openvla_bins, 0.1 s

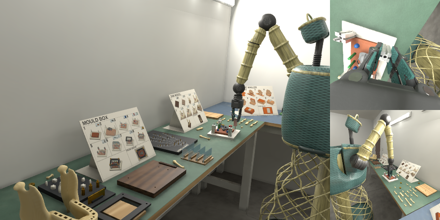R 529 65 2128, -4 97 22, 90 13 -42, 23. Base. Camera 1487, 4 -97 -22

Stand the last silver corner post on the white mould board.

128 133 129 128 128 128 0 128 128 128
